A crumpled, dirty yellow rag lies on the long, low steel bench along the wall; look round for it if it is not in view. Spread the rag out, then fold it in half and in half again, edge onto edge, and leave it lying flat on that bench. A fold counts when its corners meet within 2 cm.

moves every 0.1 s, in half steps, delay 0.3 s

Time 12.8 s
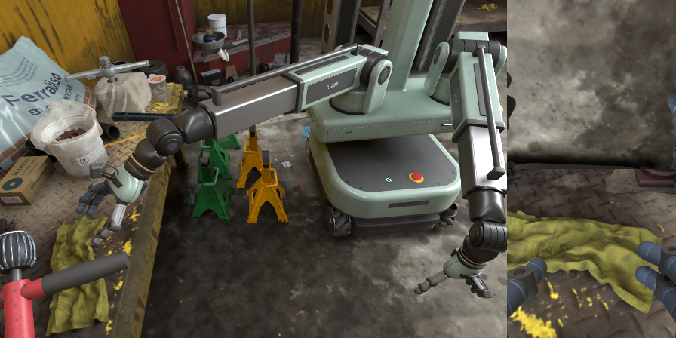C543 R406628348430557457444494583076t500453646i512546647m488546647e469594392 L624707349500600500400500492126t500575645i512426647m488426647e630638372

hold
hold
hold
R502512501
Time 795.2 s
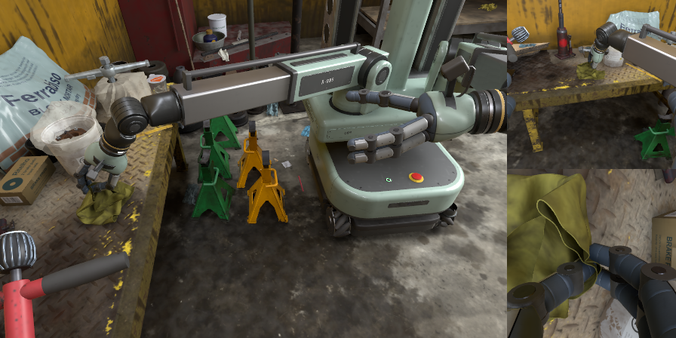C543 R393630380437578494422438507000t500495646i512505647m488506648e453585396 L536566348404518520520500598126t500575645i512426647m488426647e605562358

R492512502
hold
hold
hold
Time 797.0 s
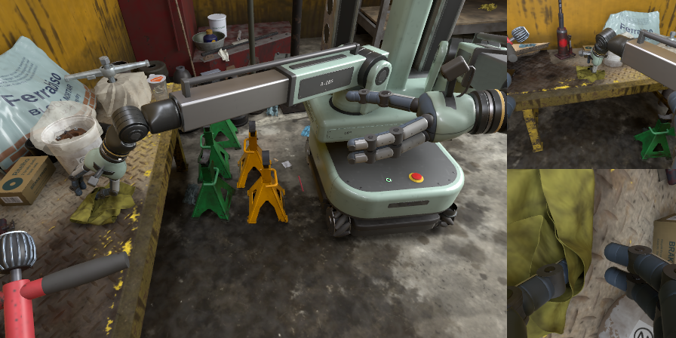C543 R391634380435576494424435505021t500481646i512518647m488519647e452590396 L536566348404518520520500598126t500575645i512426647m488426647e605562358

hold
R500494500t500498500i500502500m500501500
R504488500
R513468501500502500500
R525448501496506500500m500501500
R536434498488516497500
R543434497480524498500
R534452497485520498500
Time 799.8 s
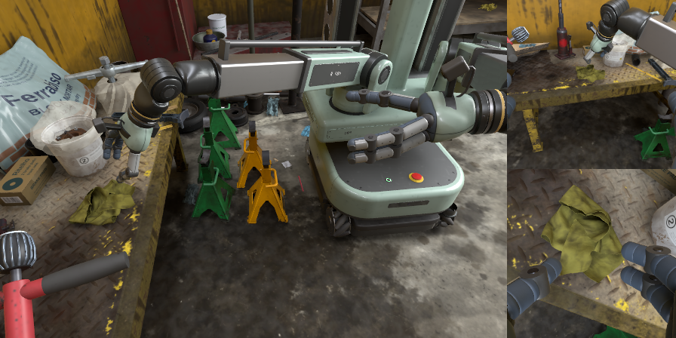C543 R418610377439579496455470584050t500466646i512533647m488533647e474568394 L536566348404518520520500598126t500575645i512426647m488426647e605562358

R528492500473536496500
R525492501473536496500
R516494500480526498500
R510496499489514498500
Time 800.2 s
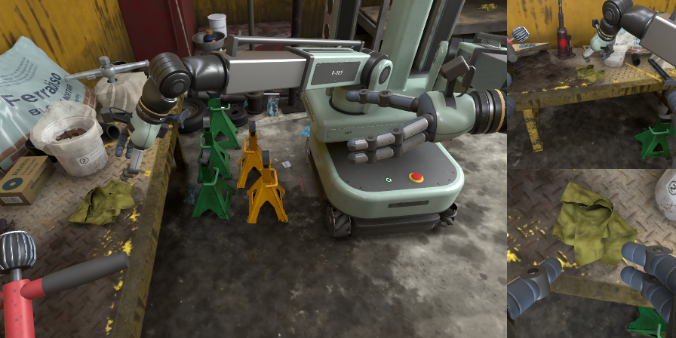C543 R423609377441581496474486596050t500466646i512533647m488533647e478567395 L536566348404518520520500598126t500575645i512426647m488426647e605562358

hold
hold
hold
R495502501500502500500t500495500i500506500m500506500
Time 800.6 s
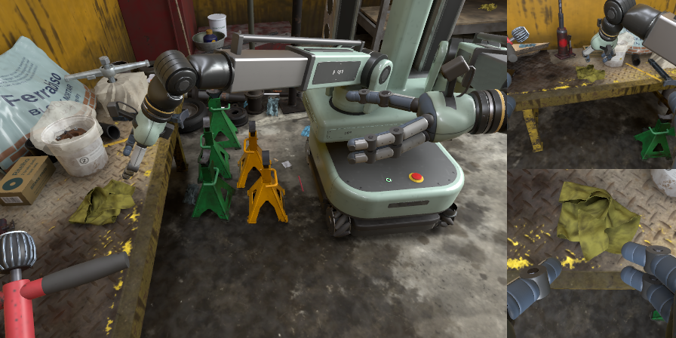C543 R426608377442581495488497599050t500466646i512533647m488533647e480566395 L536566348404518520520500598126t500575645i512426647m488426647e605562358

R487508502501504503500t500485500i500516500m500516500
R474520501501510505500
R462530501501514505500
R456540500502518508500
R455544502502520508500
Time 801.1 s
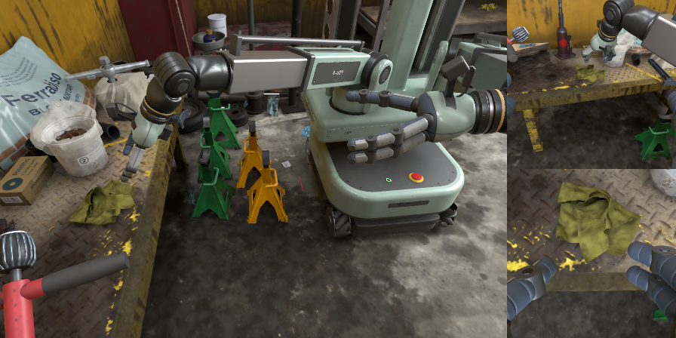C543 R425610377441581496489497599067t500457646i512542647m488542647e479566395 L536566348404518520520500598126t500575645i512426647m488426647e605562358

R459548499502520508500
R462548498502520508500
R466550499502518508500
R469552498502518508500
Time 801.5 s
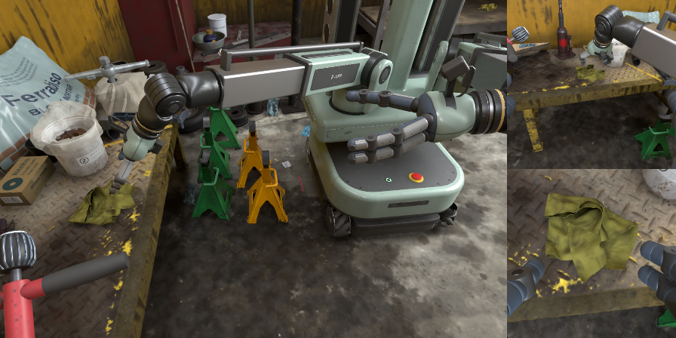C543 R417616377438578503500496600080t500451646i512548647m488548647e475573391 L536566348404518520520500598126t500575645i512426647m488426647e605562358

R471552497501514505500
R474554497501510505500
R479550500501506503500
R484546500
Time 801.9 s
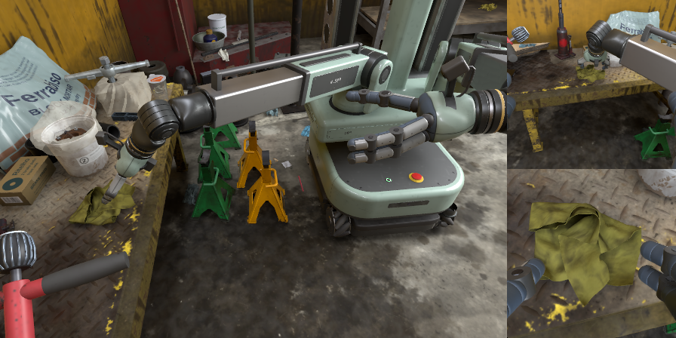C543 R411625377436576511511495599080t500451646i512548647m488548647e470581387 L536566348404518520520500598126t500575645i512426647m488426647e605562358

R491538499
R496532500
R497524501
R497518501
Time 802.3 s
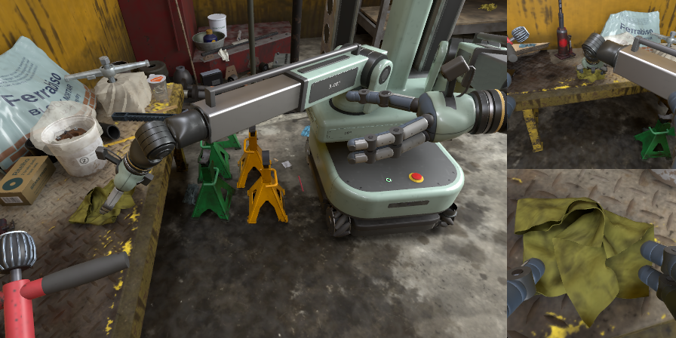C543 R407634377435575514514494599080t500451646i512548647m488548647e467590384 L536566348404518520520500598126t500575645i512426647m488426647e605562358

hold
hold
hold
R512502503498498499500
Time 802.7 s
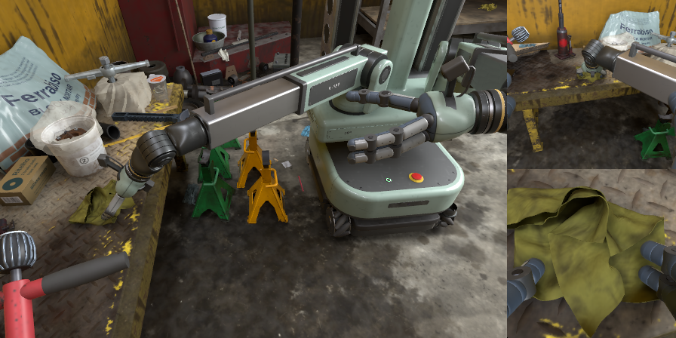C543 R407638377435575514514494599080t500451646i512548647m488549647e466594384 L536566348404518520520500598126t500575645i512426647m488426647e605562358

R522502506498494499500
R531502507498492499500
R533502508499492497500
R534502509498492496500
R534502509498492496500
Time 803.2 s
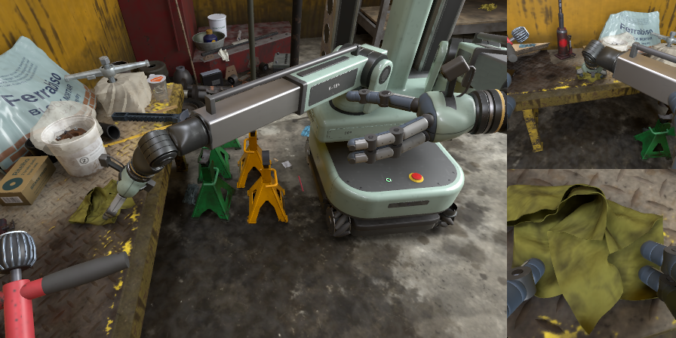C543 R408638377435575513513494599080t500451646i512548647m488549647e467594385 L536566348404518520520500598126t500575645i512426647m488426647e605562358

R535502507498492496500
R534502506498492496500
R534502506498492496500
R533502508498492496500m500499500
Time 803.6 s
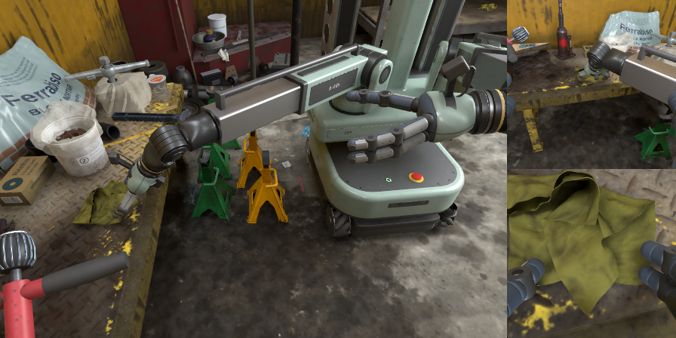C543 R413638378435575510508494599080t500451646i512548647m488549647e472594388 L536566348404518520520500598126t500575645i512426647m488426647e605562358

R525502505498494499500
R515502502498496499500
hold
hold
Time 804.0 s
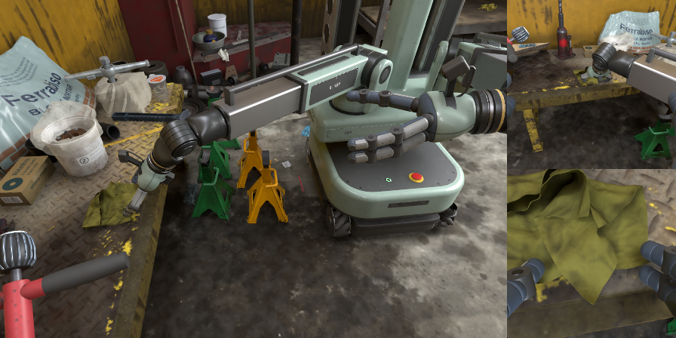C543 R418638379436576507503494600080t500451646i512548647m488549647e477593391 L536566348404518520520500598126t500575645i512426647m488426647e605562358

hold
R502482501
R502462501498498499500
R502440501502484504500
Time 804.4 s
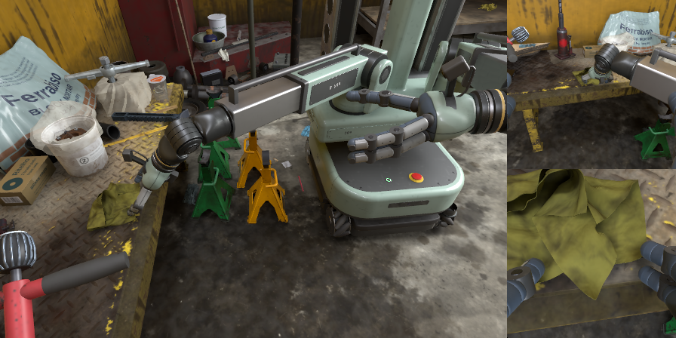C543 R420638380436577505501494600080t500451646i512548647m488548646e478593392 L536566348404518520520500598126t500575645i512426647m488426647e605562358

R502432501510466506500
R503442502534440509500m500501500
R502456504559420507500
R505468503578410506500
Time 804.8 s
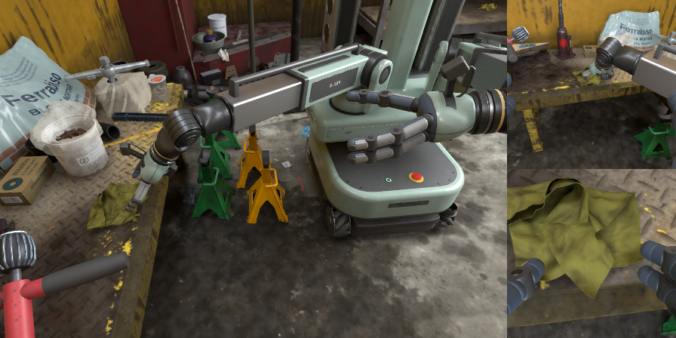C543 R420633380435576503496493600080t500451646i512548647m488548647e478590393 L536566348404518520520500598126t500575645i512426647m488426647e605562358

R503472502585406506500
R506474501588404505500
R505476503589404506500
R505476503589404506500
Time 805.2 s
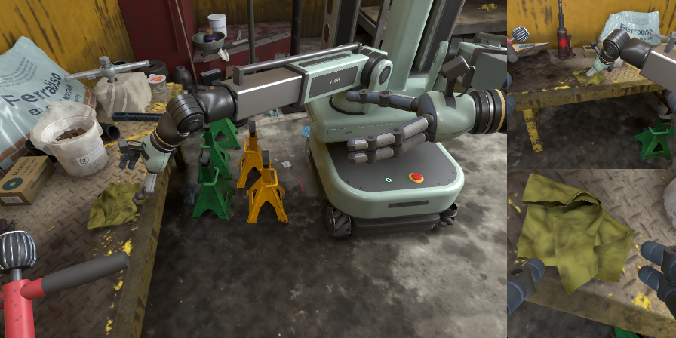C543 R420626380433574498456462581080t500451646i512548647m488548647e481584397 L536566348404518520520500598126t500575645i512426647m488426647e605562358

R505476503591404507500
R503476502591404507500
R503476502592404505500
R503474502592406505500
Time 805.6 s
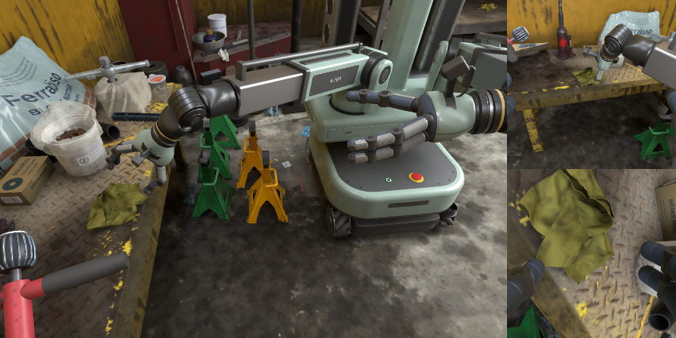C543 R421622381431573498428433519080t500451646i512548647m488549647e482582397 L536566348404518520520500598126t500575645i512426647m488426647e605562358

R505476503592406505500
R503482502592406505500
R503490502592406505500
R502494501594408506500
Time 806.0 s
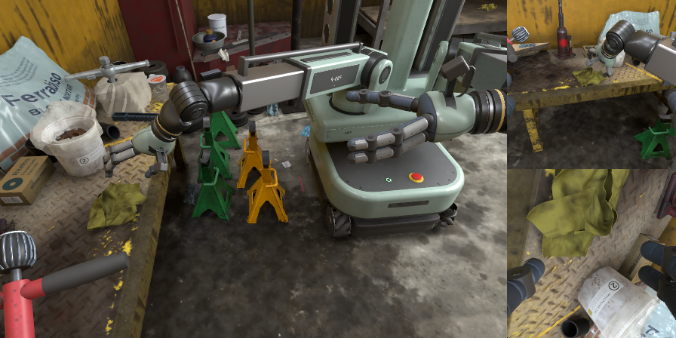C543 R421618381430571498441440446080t500451646i512548647m488549647e483579398 L536566348404518520520500598126t500575645i512426647m488426647e605562358

R502496501594408506500
R501498498594408506500
R501498498594408506500
R501498498594408506500
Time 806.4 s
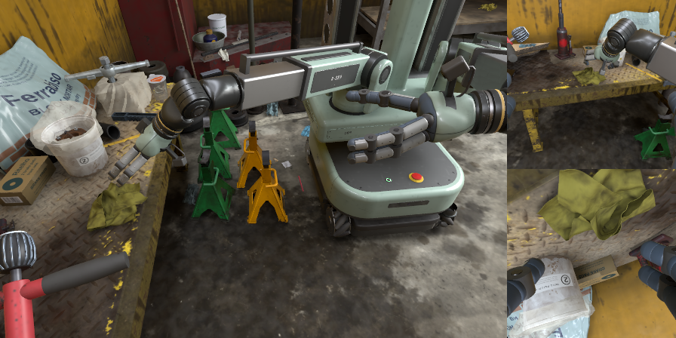C543 R422617381429570498485482403080t500451646i512548647m488549647e484578398 L536566348404518520520500598126t500575645i512426647m488426647e605562358

R502498501595408507500
R502498501595410507500
R502498501595410507500
R503498499596410505500
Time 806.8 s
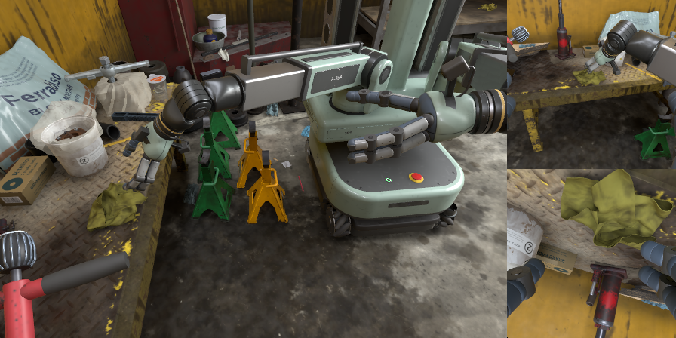C543 R422617381428569498536535413080t500451646i512548647m488549647e485579398 L536566348404518520520500598126t500575645i512426647m488426647e605562358

R503498499592416505500
R501498498567440504500
hold
R500496500
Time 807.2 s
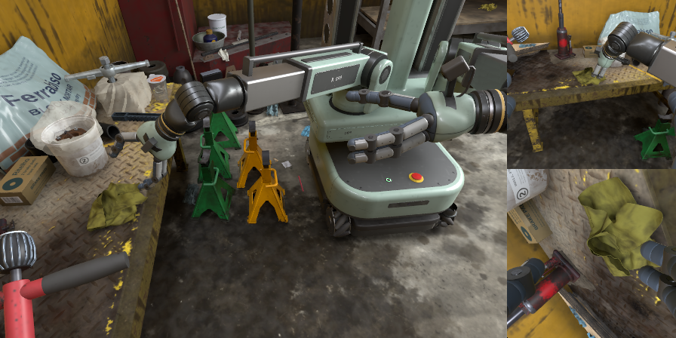C543 R422617381427568497566570472080t500451646i512548647m488549647e486580398 L536566348404518520520500598126t500575645i512426647m488426647e605562358

hold
hold
hold
R497500498503496499500t500511500i500488500m500488500
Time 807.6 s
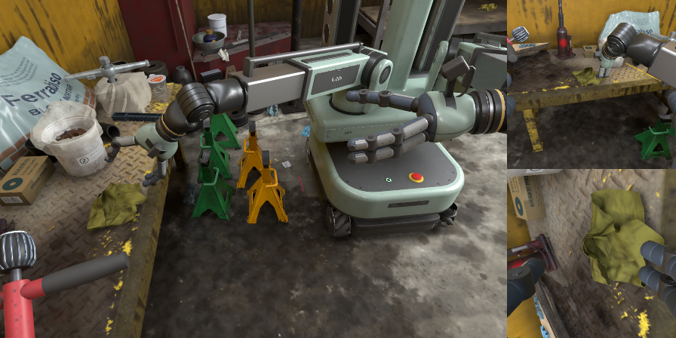C543 R422617381426567498567574501080t500451646i512548647m488549647e486580398 L536566348404518520520500598126t500575645i512426647m488426647e605562358

R491504495505494499500
R488506493505492499500t500510500i500488500m500488500
R486506492505494499500t500510500i500488500m500488500
R484506491506494497500t500511500i500488500m500488500
R484506491508492498500t500512500i500488500m500488500
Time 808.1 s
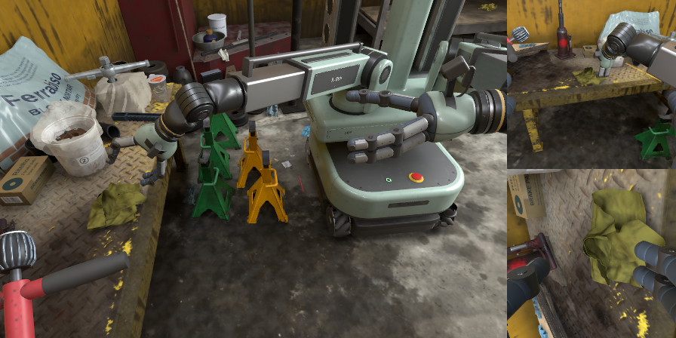C543 R421617381426568498567574504066t500458646i512541647m488541647e485580398 L536566348404518520520500598126t500575645i512426647m488426647e605562358

R484506491508492498500t500513500i500487500m500488500
R486506492507492500500t500504499i500497499m500497499
R486506492505492499500t500512496i500491497m500491497
R486506492506492497500t500504499i500497499m500498499
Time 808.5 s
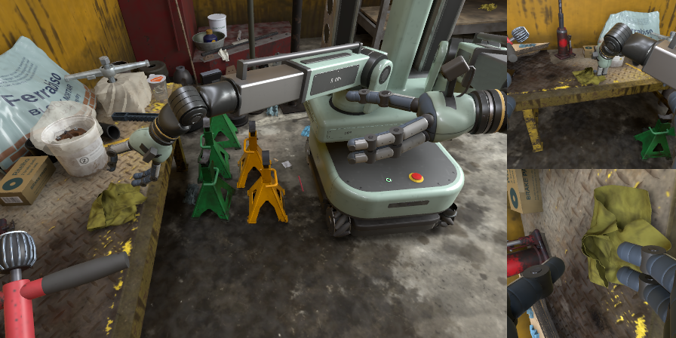C543 R419619379427569497568572509040t500470646i512528647m488528647e482581396 L536566348404518520520500598126t500575645i512426647m488426647e605562358

R486506492506494497500t500513496i500490498m500491498
R486506492506494497500t500500502i500499502m500499502
R484508491506492497500t500501500i500499500m500499500
R484508491508492498500t500509497i500493498m500493498
